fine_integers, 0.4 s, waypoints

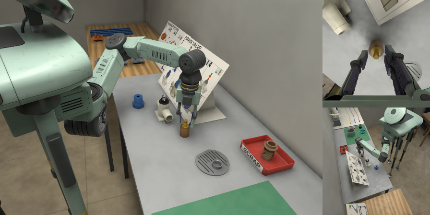R 565 -127 75, 0 0 -100, 64 -77 0, 38. Base. Camera 58 -619 611, 51 65 -56, 80 -60 2
56548,-12666,7518,-29510,-10672,17,3817,0,0,0

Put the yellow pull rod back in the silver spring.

56548,-12666,7018,-29535,-10661,25,3817,-1,18,0
